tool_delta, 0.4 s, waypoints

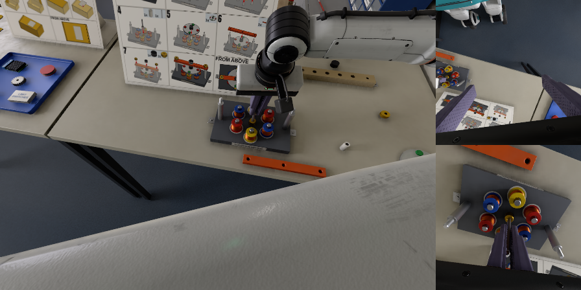R 104 426 359, 0 97 26, -100 0 2, 7. L -262 26 207, 0 100 0, -97 0 -24, 128. Base. Head -14 60. Camera 508, 0 87 50, 100 0 0

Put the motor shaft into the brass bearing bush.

R501500509500500500493 L500500500 B500500500 E503498
